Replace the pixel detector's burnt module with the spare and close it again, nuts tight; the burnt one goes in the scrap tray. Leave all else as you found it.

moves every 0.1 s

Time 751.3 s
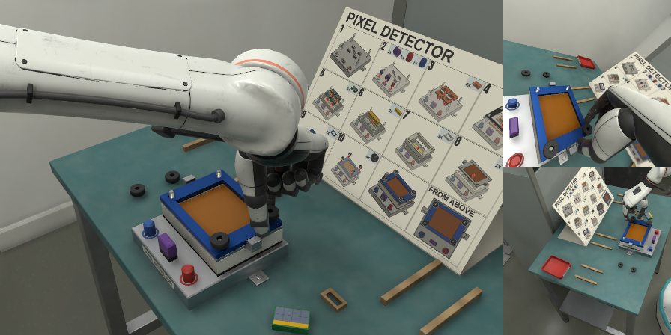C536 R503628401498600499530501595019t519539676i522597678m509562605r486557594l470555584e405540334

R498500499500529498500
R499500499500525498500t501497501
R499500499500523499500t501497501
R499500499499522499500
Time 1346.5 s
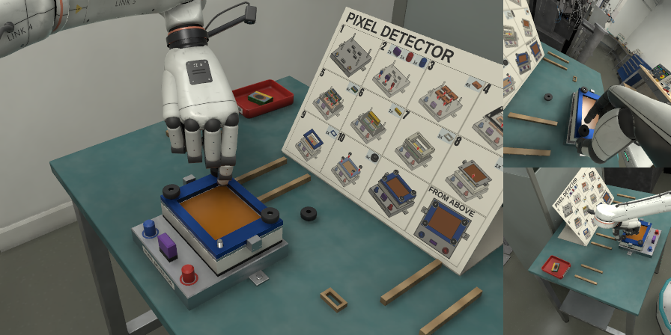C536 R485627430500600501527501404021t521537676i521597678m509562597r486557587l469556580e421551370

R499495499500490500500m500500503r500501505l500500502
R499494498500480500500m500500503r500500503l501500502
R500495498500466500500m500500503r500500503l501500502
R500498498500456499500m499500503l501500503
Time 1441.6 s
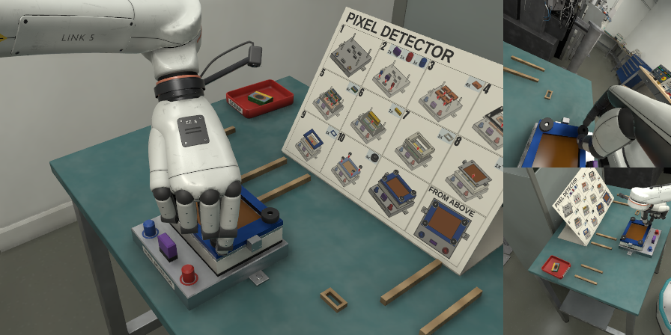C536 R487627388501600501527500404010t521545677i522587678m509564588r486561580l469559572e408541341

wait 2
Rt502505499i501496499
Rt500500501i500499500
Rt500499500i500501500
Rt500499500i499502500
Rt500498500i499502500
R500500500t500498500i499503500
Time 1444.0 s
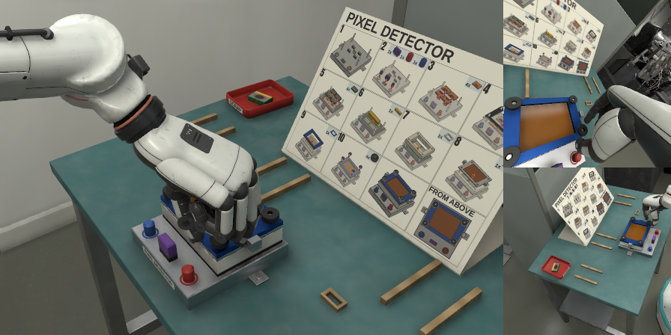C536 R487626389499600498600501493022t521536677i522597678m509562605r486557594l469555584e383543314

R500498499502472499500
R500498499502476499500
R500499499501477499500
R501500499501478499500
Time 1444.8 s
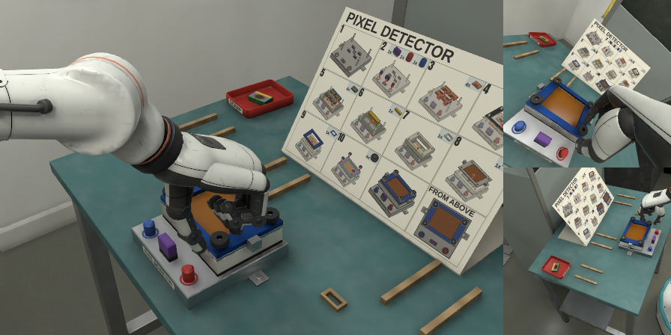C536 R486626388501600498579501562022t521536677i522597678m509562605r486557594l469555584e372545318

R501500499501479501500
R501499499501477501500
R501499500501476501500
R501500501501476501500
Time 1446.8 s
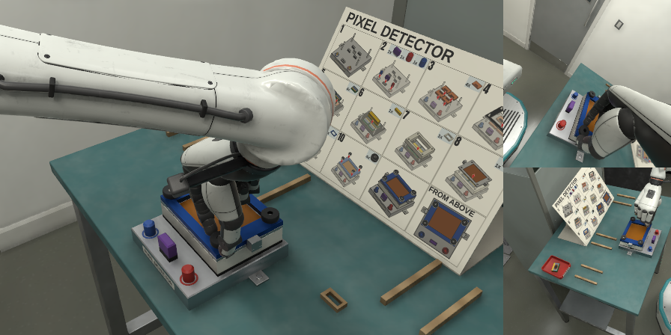C536 R486627388501600500450501586012t522543677i522590678m509562605r486557594l469555584e411540335

Rt500502499i500498499
Rt501505498i501495498m500500499r500500498l501500499
Rt501509497i501491497m500499495r500500496l501501496
R500499499500503500500t500510497i501489497r500500496
R500499499500509500500m500500495r500500496l501501496
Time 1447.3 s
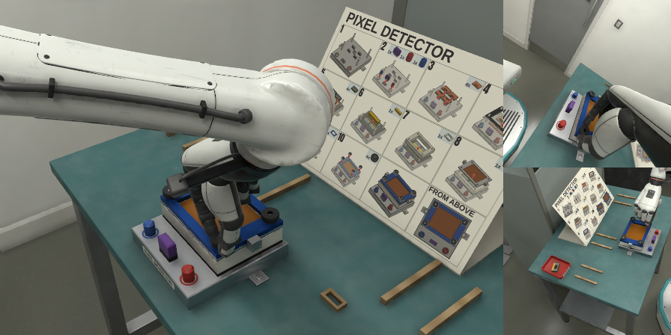C536 R486627388500600500451501587009t522544676i522588678m509561602r486557590l470556581e411540335

R500499499500517500500m500500495r500500496l501501497
R500499499500525499500t501509498r500500496l501501497
R500499499500530499500m500500496r500501496l500501497
R500499499501531499500m500500496r500501496l500501497
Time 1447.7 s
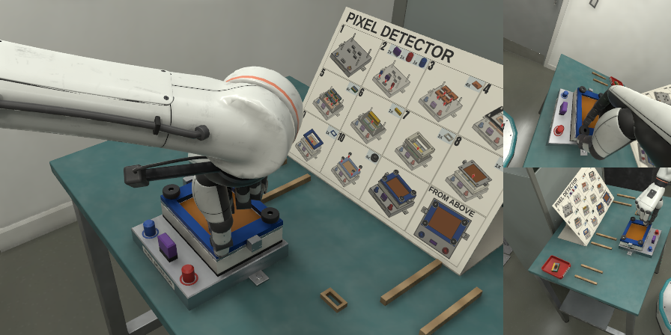C536 R486627388499600499484501599009t521545676i522588678m509562596r486558585l470558577e400540332

R500499499501531498500
R500500498500531498500m500500496r499501496l500501497
R500500498500532498500
R500499499500531498500m500501497r500502498l500501498
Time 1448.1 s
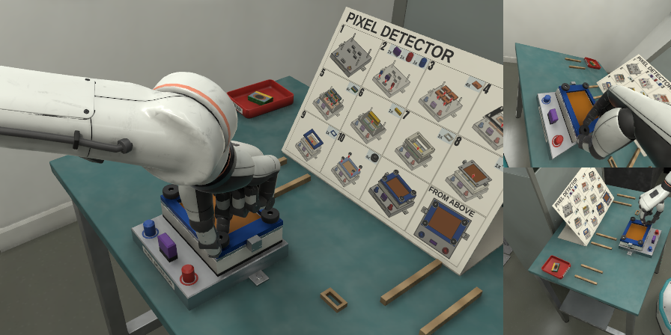C536 R486627389499600499532501595009t521545676i522589678m510562591r486559581l469559573e385541328

R500499499500529498500
R500500498500526499500m499502498r500502499
R500500498500525499500
R500500499499523499500
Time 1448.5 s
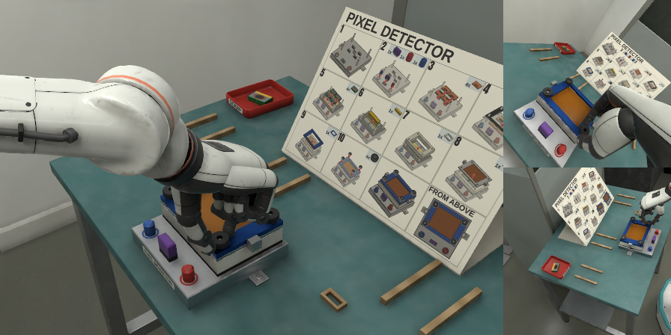C536 R487627389499600500564501577010t521545676i522589678m509564589r486560580l469559572e375544322

R500499499499522499500
R500499498499521499500
R500500498499521499500
R500500499499521499500
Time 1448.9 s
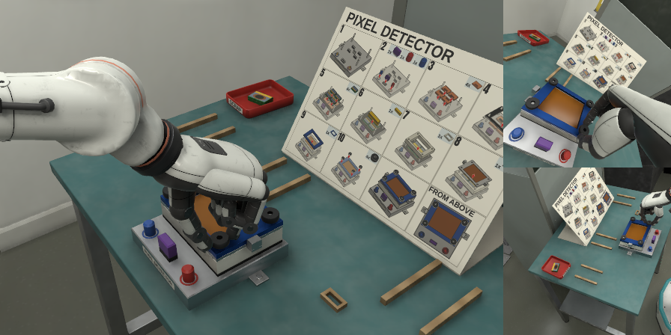C536 R487627389499600500588501548010t522545676i522589678m509564589r486561580l469559572e373546316

R500499499499520499500
R500500499499522499500
R500500499499525500500
R500499499499527500500
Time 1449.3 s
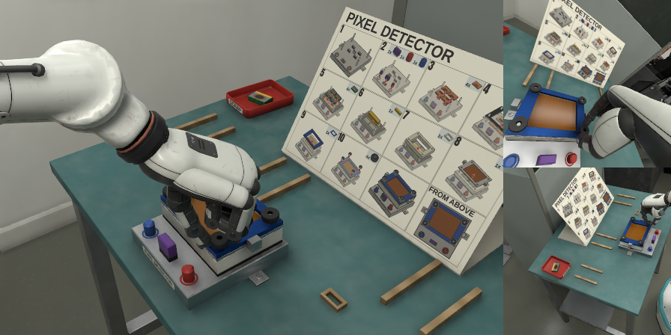C536 R487627389500600501598500520010t522545676i522589678m509564589r486561580l469559572e377545313

R500500499499529500500
R500500499499530500500
R500500499499531500500
R500500500499531501500
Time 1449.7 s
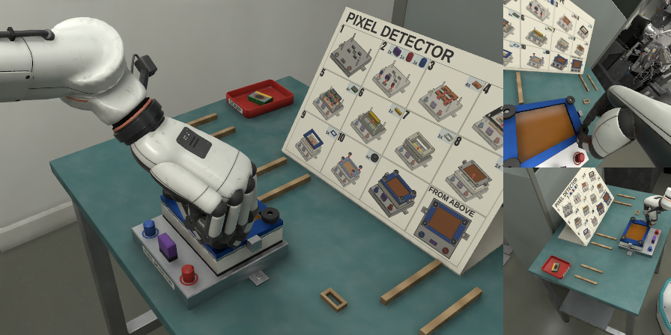C536 R487627388501600501595500470009t522545676i522588678m509564588r486561580l469559572e387542317

R500500500499532501500
R500500500499531501500
R500500500499531501500
R500500500500532501500
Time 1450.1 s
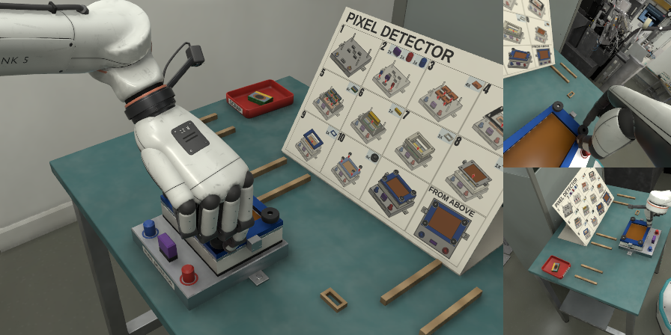C536 R487627388501600501570500428009t521545676i522587678m509564588r486561580l469559572e397540329

R500500500500531502500
R500500500500529502500
R500500500499524501500
R500500500499516501500
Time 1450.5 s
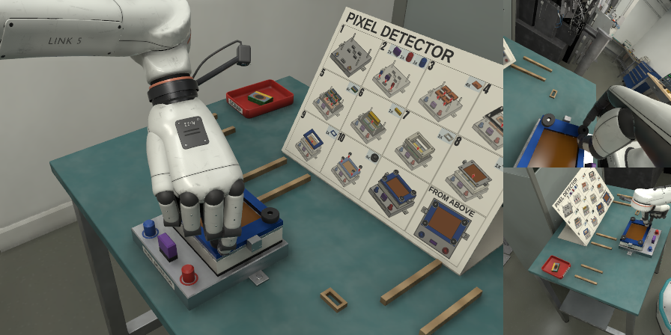C536 R487627388501600501537500407009t521545676i522587678m509564588r486561580l469559572e406540340

R500500499500508501500
R500500499
Rt503507498i501493498r499501499
Rt503504499i501497499m500500501r499500500l500500501
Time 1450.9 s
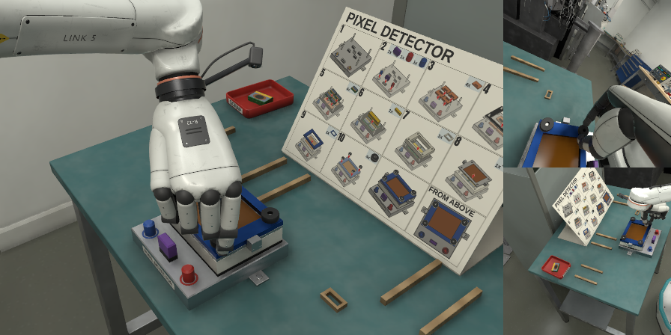C536 R487627388501600500526500404010t520545676i522587678m509564588r486561580l469560572e408541342

Rt503503499m500499503r500499502l501499502
Rm500499505r500499503l501499503
Ri500496499r500499503l501499503
Rm500500503
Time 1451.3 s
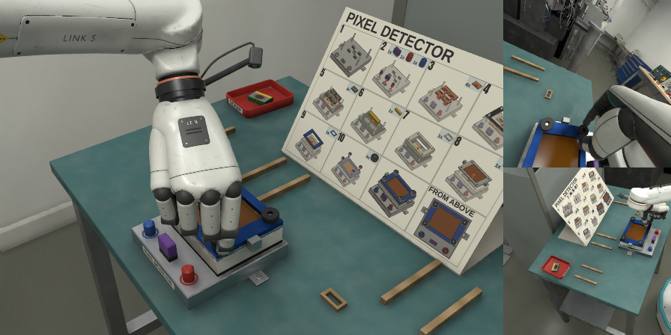C536 R487627388501600500527500404010t521544676i522588678m509563593r486560583l469558575e408541342

Rt501503500i500497500m500500501
Rt500501500i500499500m500500499r500500499l500500499
Rt500499500i500501500
Rt500498500i500502500
Rt500498500i500502500
Rt500497500i500503500
Rt500495500i499506500m500500503r500499503l500500502
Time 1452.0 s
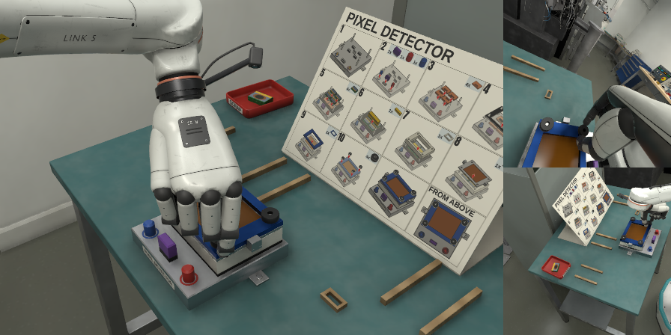C536 R487627388501600500527500404014t521541676i522591678m509563592r486559583l469558575e408541342

Rm500501505l500500504
Rm500500506l500500505
Rm500501505r500500503l501498506
R500499499500498500500m500500503
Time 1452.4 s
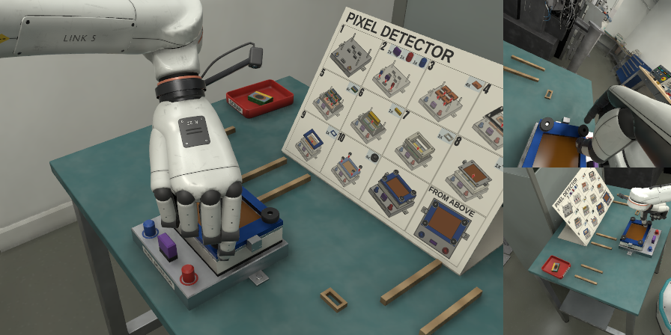C536 R487627388501600500527500404021t521537676i522596678m509563598r486558586l469558580e408541342

R500496499500491500500m500500503r500500503l501498504
R500494499500483500500t501499500m500500503r500500503
R500495499500469500500m500500503r500500503
R499498499500456500500t500499500m499500503r500500503
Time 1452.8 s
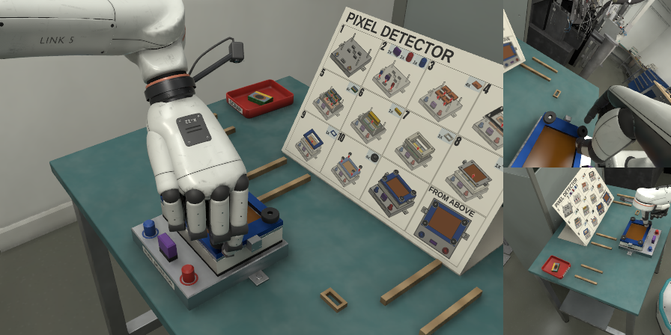C536 R488626388500600500552500415022t522537676i522596678m509563602r486558591l470555585e403540335

R499499499501450500500
R499500499501450499500m500499502r500499502
R499499499501454499500
R499498499501458499500
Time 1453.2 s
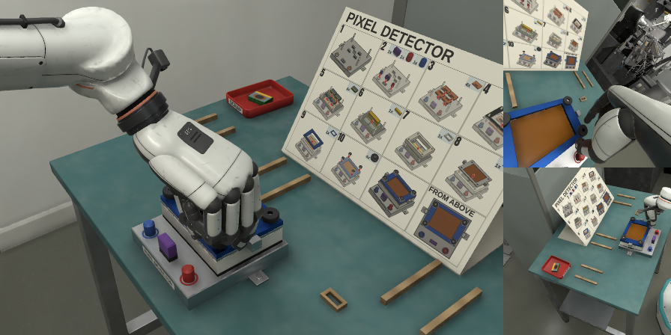C536 R487626389499600499594501465022t521536676i522596678m509562605r486557593l470555585e387542317

R500498499501464499500
R500499499502470499500
R500499499502475499500
R500499499502477499500
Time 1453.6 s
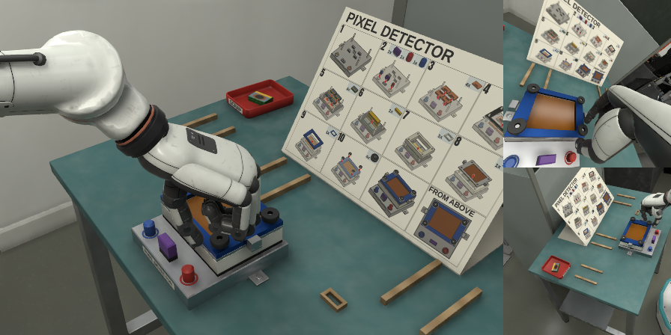C536 R487626389499600499598501521021t521536676i522596678m509562605r486557594l470555585e376545313

R501499499501477499500
R501499499501478499500
R501499499501479500500
R500500499501479500500
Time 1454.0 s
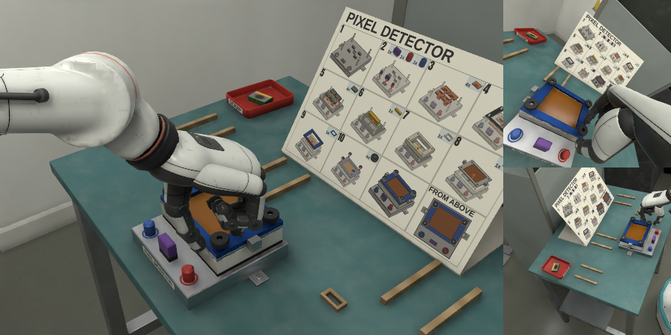C536 R487626389500600498587501549021t521536676i522596678m509562605r486557594l470555585e373546316

R500500500501479500500
R500500500501479501500
R501500500501477501500
R501499500501476501500
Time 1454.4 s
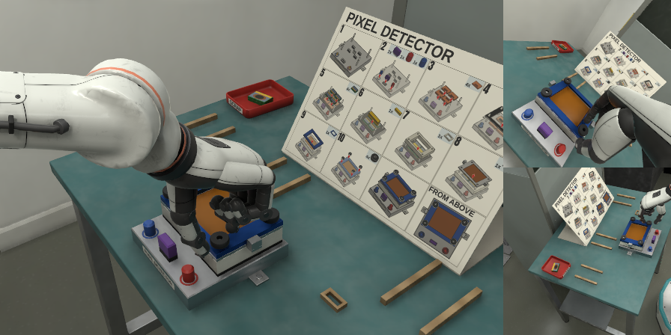C536 R486626388501600498563501578021t521536676i522596678m509562605r486557594l470555585e375544322

R501499499501476501500
R501499499501475501500
R501500500501471501500
R501500500500467501500
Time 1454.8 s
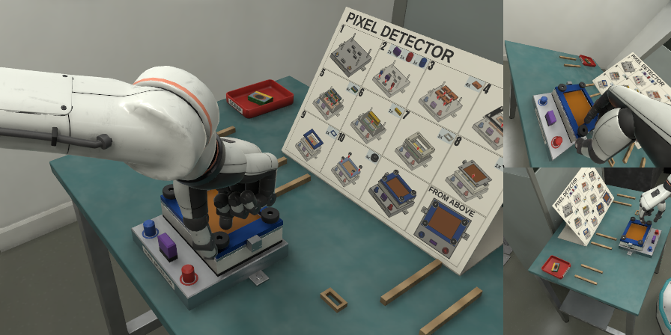C536 R486626388502600499533500594021t521536676i522596678m509562605r486557594l470555585e384541328

R501500500500463501500
R501500500500458502500
R501501500499457502500
R501503500499467502500
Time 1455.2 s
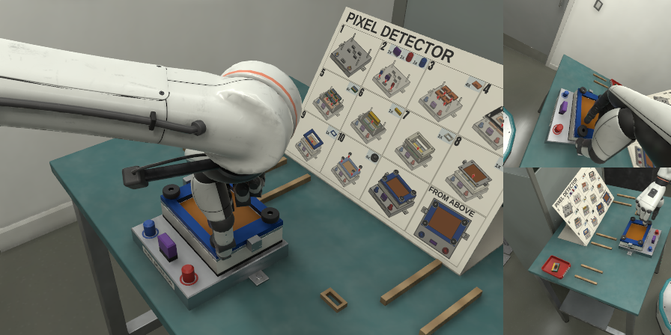C536 R487626388503600500474501597021t521536676i522596678m509562605r486557594l470555585e404540333

R500504500499479503500
R500502499499490503500
hold
hold
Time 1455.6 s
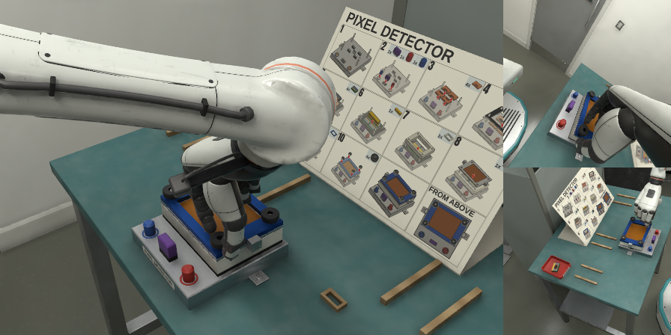C536 R487627388501600500449501586021t521536676i522596678m509562605r486557594l470555585e411540335

Rt500503500i500496500
Rt500505500i500494500
Ri500494500
Rt500504500i500494500
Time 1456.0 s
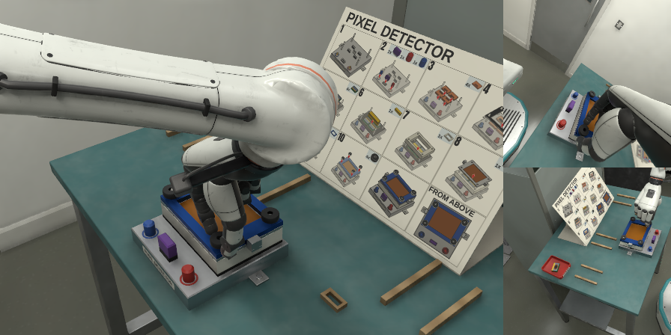C536 R487627388500600499449501586015t521540676i522592678m509562605r486557594l470555585e412541335

Rt500504500i500499499
hold
Rt500504500
Rt500504500i499500500
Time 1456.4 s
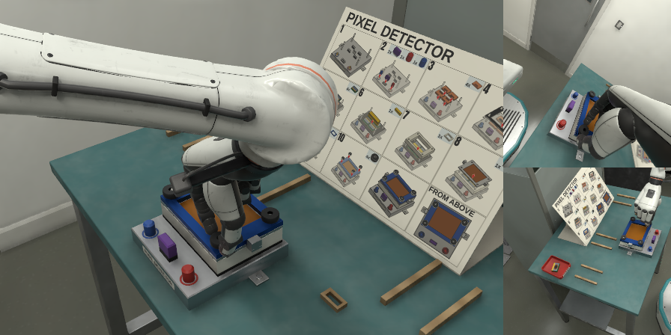C536 R487627388500600499449501586011t522544677i522591678m509562605r486557594l470555585e412541335

R500500500500502499500t500499500
R499500500500507499500t500503499i500496499m500500499r500500499l500500499
R499500500501514500500t500506498i501492498m500499495r500500496l501500496
R499500500501523500500t501509498i502491498r500500496l501501496
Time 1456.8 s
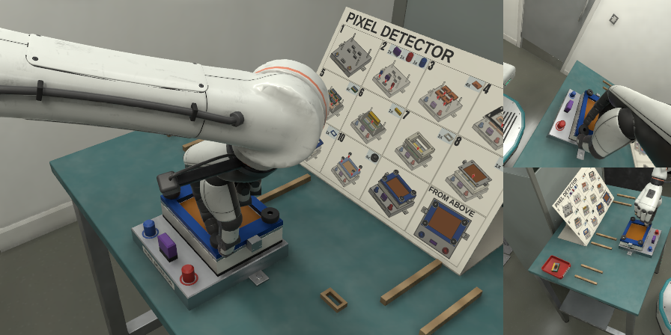C536 R487627388501600499459501591009t521545676i522590678m509562604r486557592l470555583e408540334

R499499499500529500500m500500495r500500496l501501496
R499499499500531499500t502509498m500500495r500500496l501501496
R499499500501532499500i500492498m500500496r500501496
R499499500501532498500m500500496r500501496l500501497
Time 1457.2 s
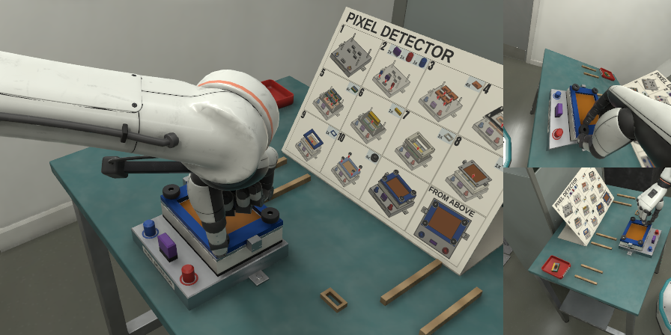C536 R487627388499600499504501600008t520546676i522589678m509561597r486557586l470557578e394540331

R499499500500532498500m500500496r500501496l500501497
R499499499500531498500m500500496r500501496l500501497
R500499499501530498500m500500496r499501496l500501497
R500499499501527498500
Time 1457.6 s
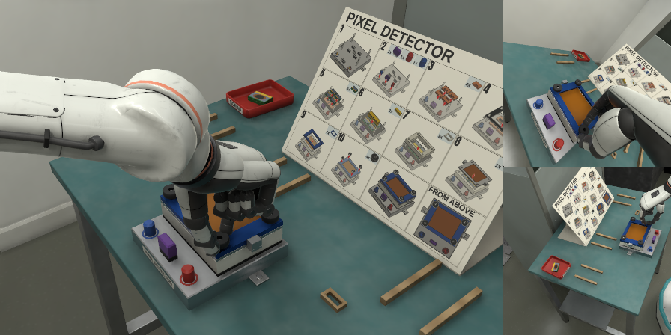C536 R487627388499600499549501587008t521546676i522589678m510562592r486558581l470558574e380542325

R500500499500525499500t502508498m500502498r499502498l500501498
R500500499499523499500
R500499499499522499500
R499500499500521499500
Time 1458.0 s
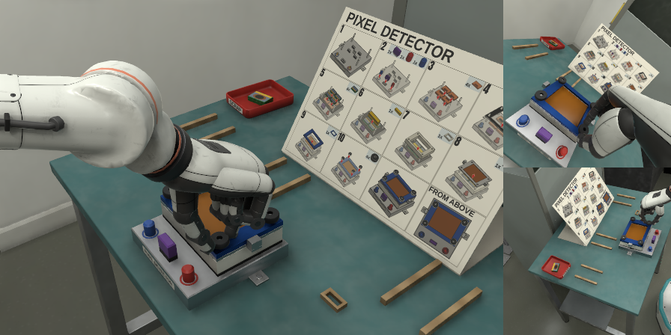C536 R487627388499600500577501563008t522547676i522590678m510563590r485560580l469559572e373545319

R500500499500521499500
R500500499499521499500
R500500499499520499500
R500500499500521500500
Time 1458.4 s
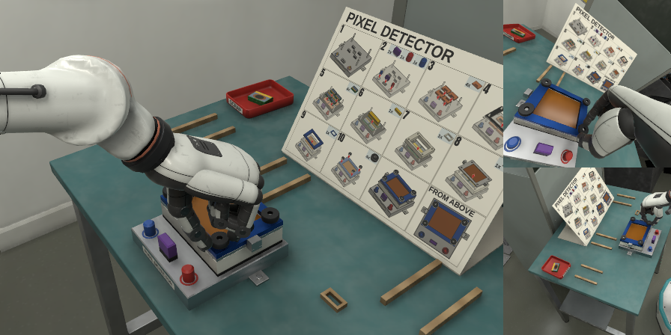C536 R487627388500600500593500536008t522547676i522590678m510563590r485560580l469559572e373546314

R500500500500524500500
R500500500499526500500
R501500500499529500500
R501500500499530500500
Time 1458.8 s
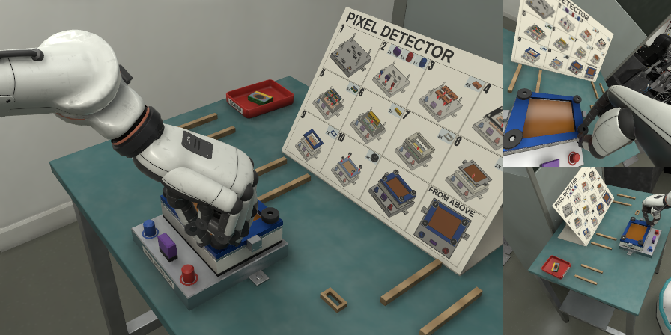C536 R487627388500600501600500496008t522547676i522589678m510563590r485560580l469559572e380544313

R501500500499531500500
R501501500499531501500
R501501500499532501500
R500501499499532501500
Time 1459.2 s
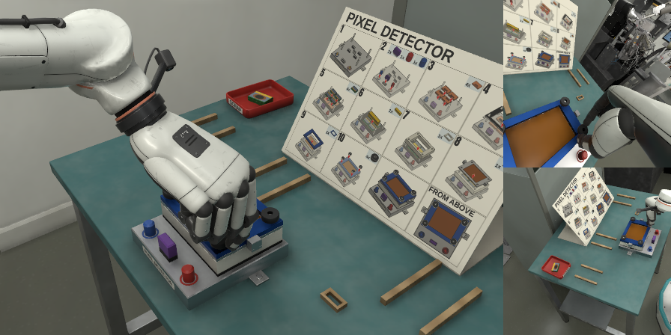C536 R487627388501600501590500456008t522546676i522588677m510563590r485560580l469559572e391541321

R500501499499531501500
R501501500499532502500t501510497m499501499r500501499
R501501500500532502500
R501501499500531501500
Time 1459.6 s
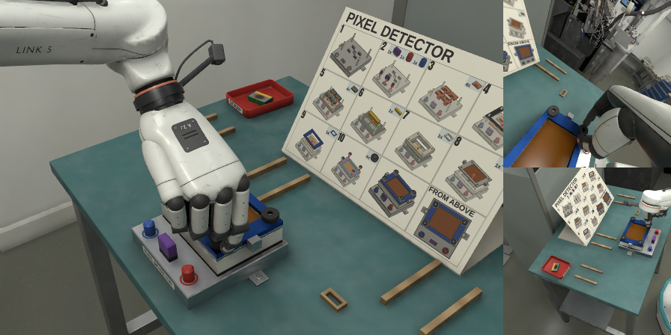C536 R487627388501600501554500416009t521546676i522588677m509564589r486561579l469559572e402540334

R501501499499525501500
R501501499499518502500
R501501499500510502500
R501501499500504501500
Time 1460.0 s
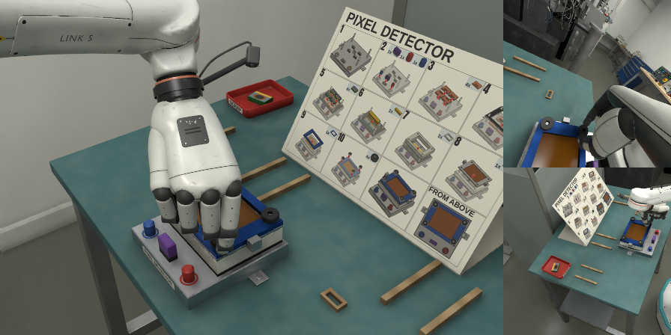C536 R487627388501600500527500404009t520546676i522588677m509564589r486561579l469559572e408541341

hold
Rt504510498
hold
hold
